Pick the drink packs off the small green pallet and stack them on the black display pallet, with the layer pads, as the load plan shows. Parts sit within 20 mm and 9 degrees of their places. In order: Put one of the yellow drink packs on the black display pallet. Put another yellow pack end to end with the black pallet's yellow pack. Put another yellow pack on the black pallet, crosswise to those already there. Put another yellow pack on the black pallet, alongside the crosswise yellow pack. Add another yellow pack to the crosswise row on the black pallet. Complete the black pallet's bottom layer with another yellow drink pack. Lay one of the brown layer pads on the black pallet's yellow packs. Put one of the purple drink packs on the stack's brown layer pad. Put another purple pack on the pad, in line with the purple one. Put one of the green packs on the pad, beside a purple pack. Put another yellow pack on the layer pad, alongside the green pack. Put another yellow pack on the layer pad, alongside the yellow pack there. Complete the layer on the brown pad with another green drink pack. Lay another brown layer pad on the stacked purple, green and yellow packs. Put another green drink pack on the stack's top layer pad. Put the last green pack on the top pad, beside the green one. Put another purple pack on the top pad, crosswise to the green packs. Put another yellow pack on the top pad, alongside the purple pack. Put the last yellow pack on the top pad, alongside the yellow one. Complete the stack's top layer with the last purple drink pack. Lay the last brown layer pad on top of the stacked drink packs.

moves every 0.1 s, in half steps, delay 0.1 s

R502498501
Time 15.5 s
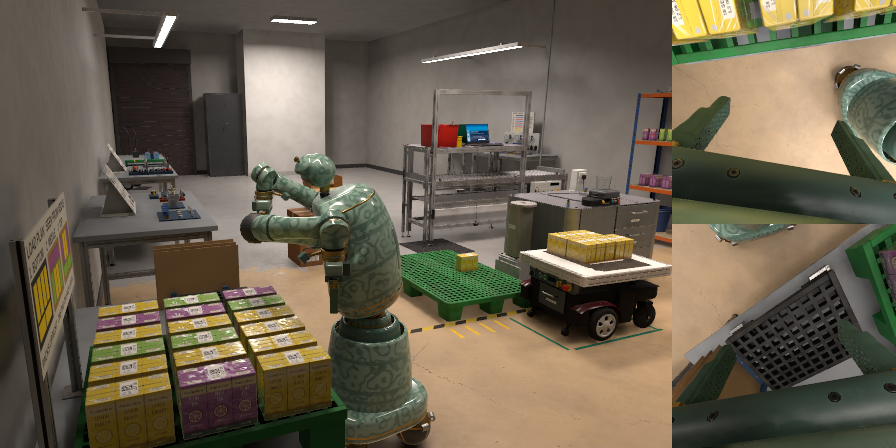C513 R432612707500600500502500400110e424568778 L498632576501600500497500600110e438586617

R502496501 L502496501
R502486501e510478503 L502488501e504488502
R504474500e519460503 L504476500499500502500e507474504
R506464501499500502500e523450503 L504466500e510466507
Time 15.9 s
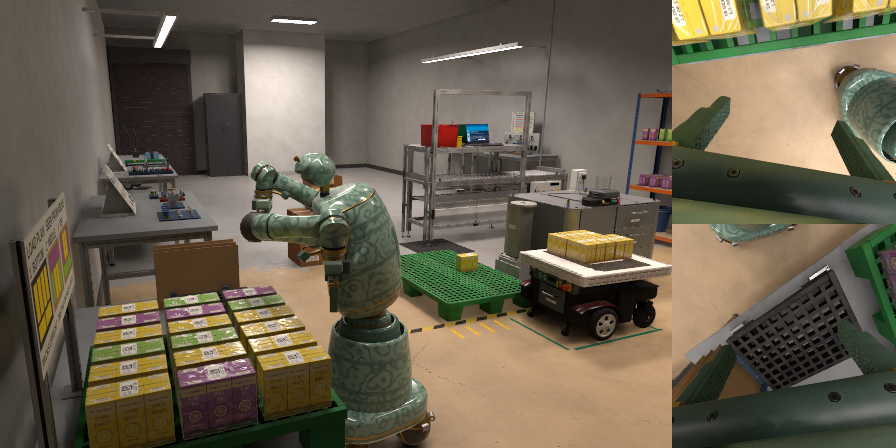C513 R432610707501600500502500400110e425566778 L498630576501600500497500600110e438585617

R504458500e525446504 L504458502e511458510
R502448501e529442501 L502450501e512452513
R500454500e524450501 L502456501e511458510
R502460501e520456501 L502460501e509464509
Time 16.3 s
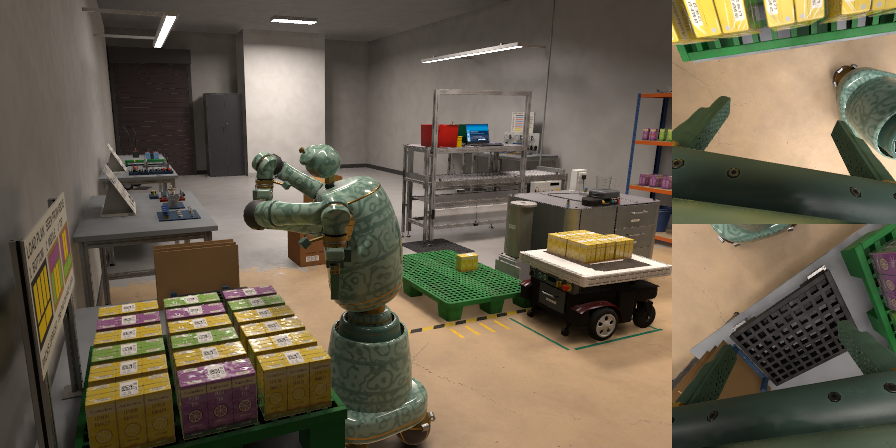C513 R433601707500600500502500400110e431554779 L499622576500600499497501600110e440576619

R502462501e518458500 L500462500e509464509
R502462501e520456501 L500462500e511462510
R502464501e519458498 L502464501e509464509
R500464500e516462499 L502464501e510466507
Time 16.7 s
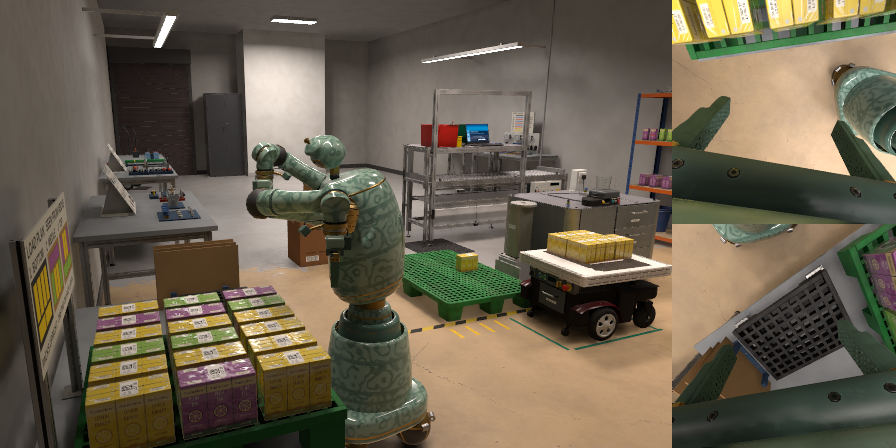C513 R433592707500600500502500400110e435545779 L499613576500600500497500600110e442568622

R500464500501500503500e516460499 L500462500e509464509
R502460501e519454498 L500458500e511460510
R502456501e521452499 L502456501e511458510
R500458500e519456498 L502458501e511460510
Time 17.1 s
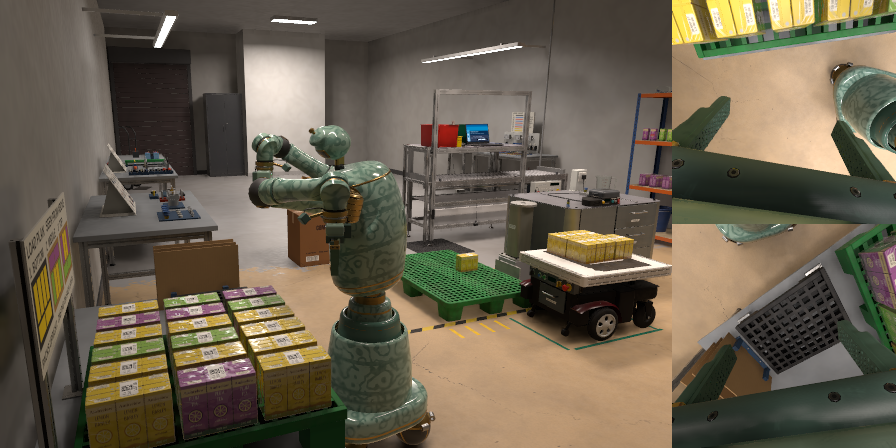C513 R433584707499600500501500400110e439536779 L499604576500600499497501600110e444560624

R500458500e517458497 L499458502e511460510
R500458500e516458499 L499458502e509460509
R502458501e517456497 L502458501e510460507
R502460501e517458497 L502460501e510462507
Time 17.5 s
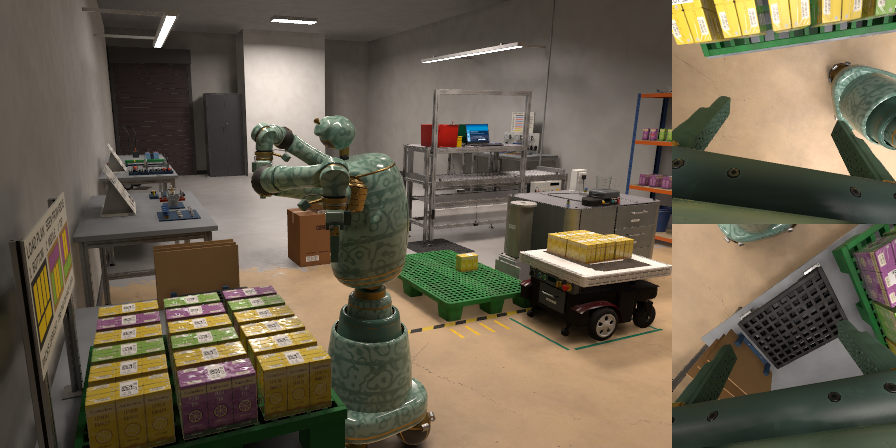C513 R433575707499600500502500400110e443526778 L499595576500600500497500600110e446551626

R500466500e514462498 L500464500e508466506
R498468499e513464497 L500466500e508468506
R500464500498500499500e513462497 L500464500e508466506
R500462500e513462497 L502462501e507466508
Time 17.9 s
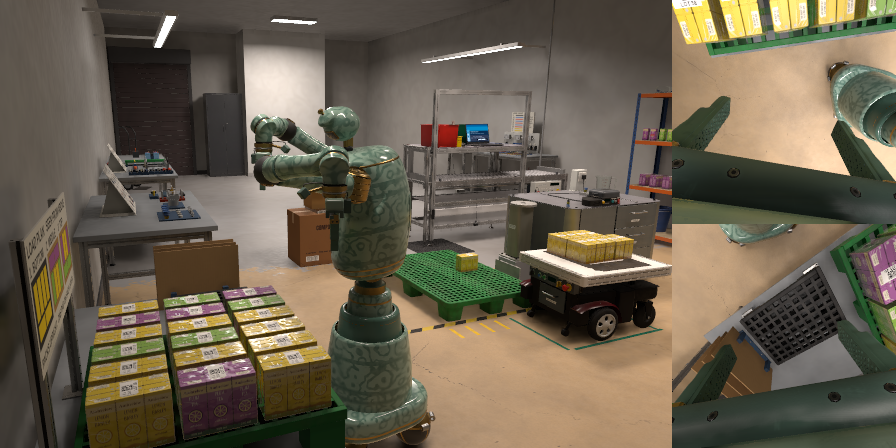C513 R432567707499600500502500400110e446518778 L499588576500600500497500600110e448544628

R499462502501500498500e513462497 L500462500e507466508
R499468502e511462497 L497466501e507468508
R500478500e507468499 L499476502e505476507
R500488500e504482500 L500486500501500498500
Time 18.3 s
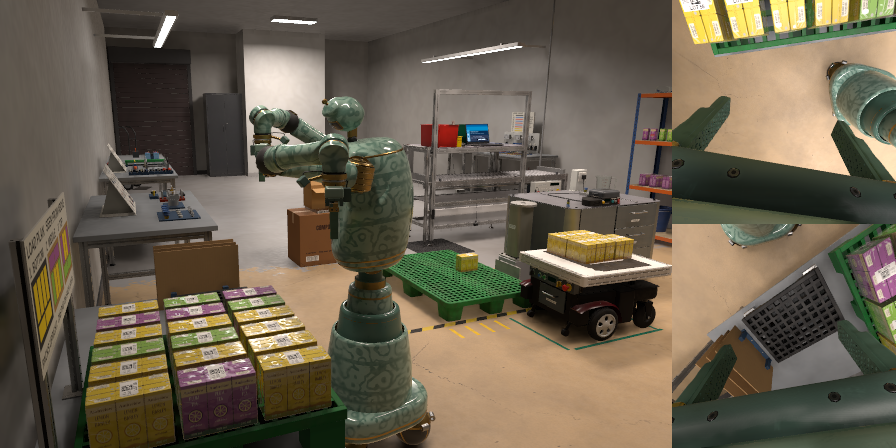C513 R432560707500600500502500400110e449510777 L498580576500600500497500600110e449537630

Re502496501
R497500501
hold
R502496501
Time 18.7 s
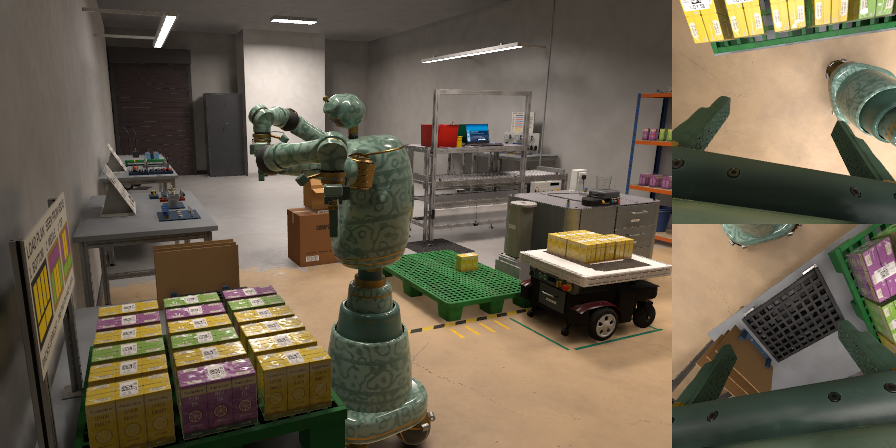C513 R432560707501600500502500400110e449508777 L498579576501600500497500600110e450535630

L504498502
R503494499498504499500 L502490501500498504500
R502488501499512497500 L497472501499498511500
R502480501500520496500 L491456500499496520500
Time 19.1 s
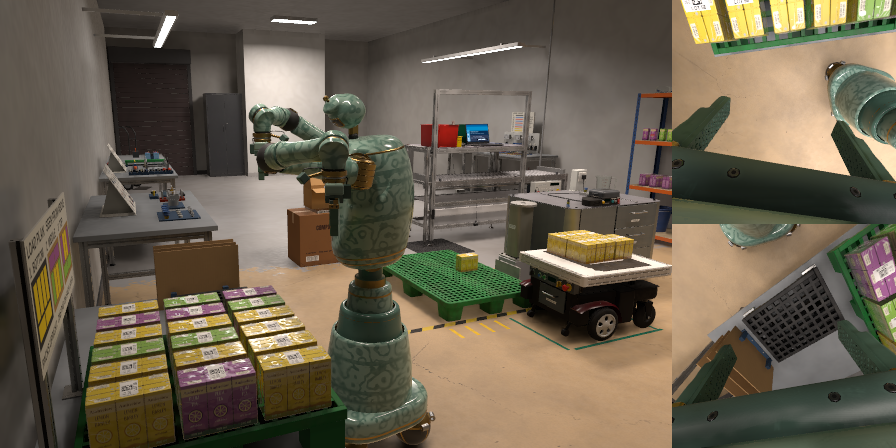C513 R432559707501600500499500400110e449508777 L498578576499600500496500600110e450534630

R505474498499530493500 L480450499499492529500
R505474494498534490500 L467456499498490535500
R506476488498536490500 L455472500498490535500
R506480483498536490500 L452492502495492536500
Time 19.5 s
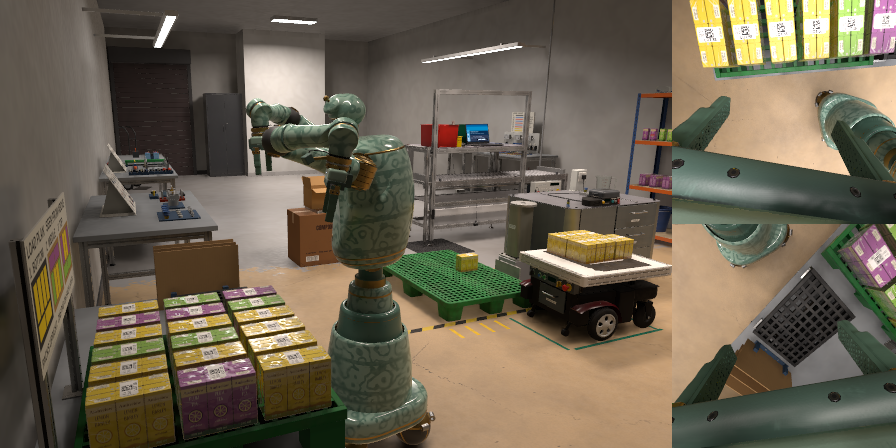C513 R432554706507600498477500403110e450506776 L492569576477597498490500600110e454522630

R507484481496536491500 L459508506495492536500
R507488481496536491500 L465518511495490536500
R509490482496536491500 L472524515495490536500
R507494481495536493500 L480530517495492536500
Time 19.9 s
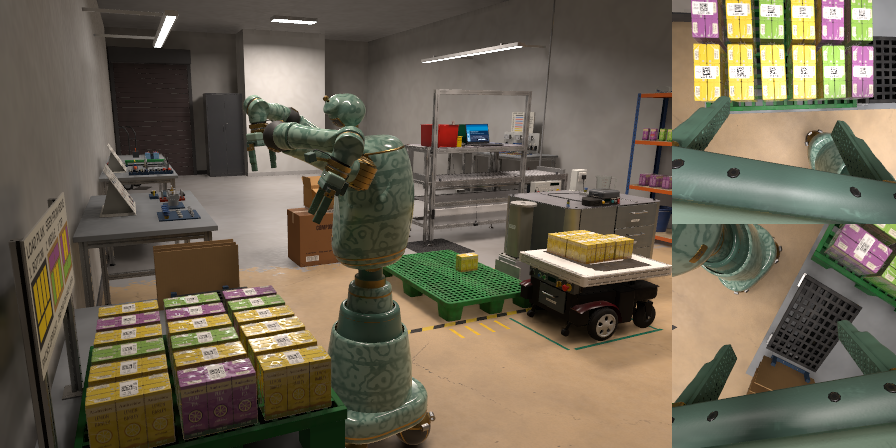C513 R434551702513599494452500412110e451507773 L484571577453588492483500599110e455518631

R507496481492536494500 L486534520493492535500
R507498481492536494500 L491536522494492533500
R507498481493536492500 L497536523495494527500
R507500481493536492500 L501532521496496521500
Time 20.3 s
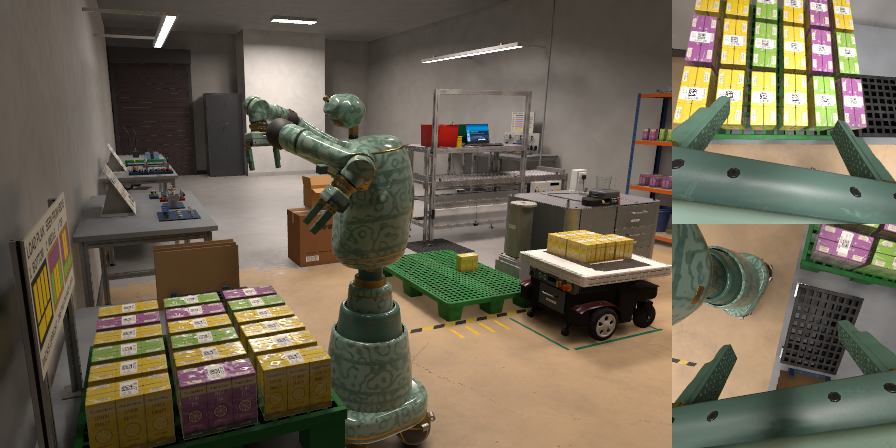C513 R435550698515598485430500429110e449509774 L481579582434573484477500597110e458516628

R506500483492536494500 L501526516497498514500
R505502485491536495500 L501516512497498510500
R505504485491536495500
R504504484491536495495 L501500503
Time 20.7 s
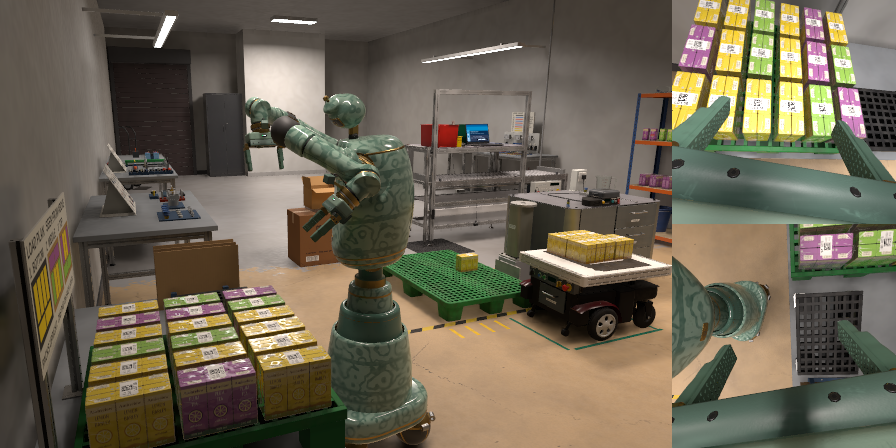C513 R436551694514596476413500450110e448511776 L481584585427566481475501597110e462514624

R504504484490536497500
R503504486490536497494
R505504487490536497500
R505504487490536497496
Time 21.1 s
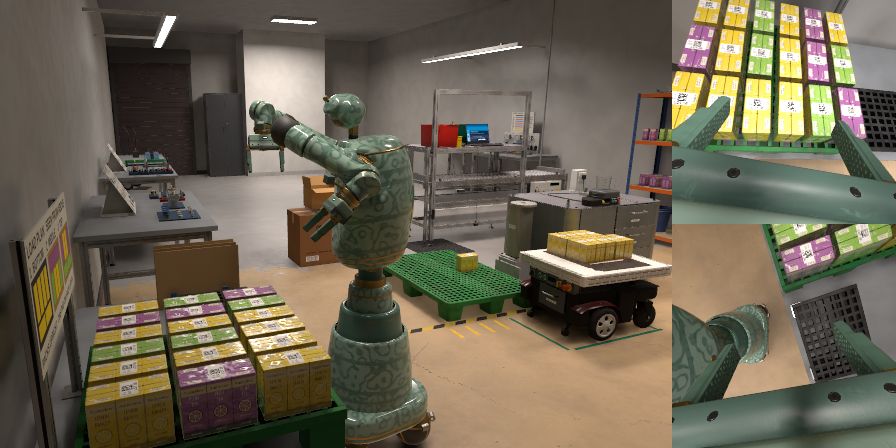C513 R437552691508594466403500476102e446513779 L481584585427566481475500597110e462514624

R503504486489536499500
R503504486489536499496
R503506486491536500500
R503506486490536502500
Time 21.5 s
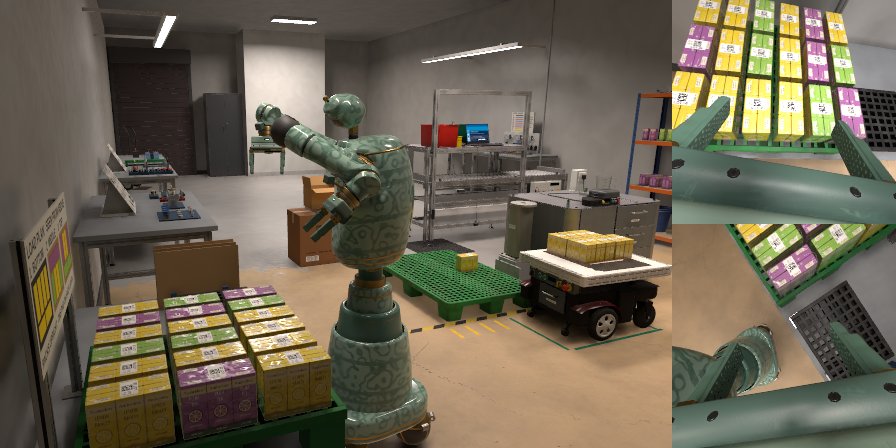C513 R437553688499591458400500502094e445514781 L481584585427566481475500597110e462514624

R503506486490536502500
R503506486490536502497
R503508486490536502500
R503508486491536504500
